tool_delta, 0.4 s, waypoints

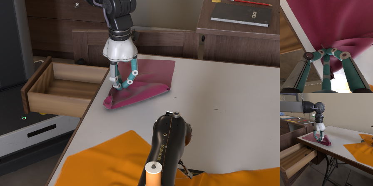R -56 679 1101, 0 100 0, 55 0 -84, 1, tips 0 -6 147, 7 5 147, -8 6 147. Camera 1458, 0 54 84, 100 0 0

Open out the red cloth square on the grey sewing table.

R500500454499500500499t500513493i487492491m514491491
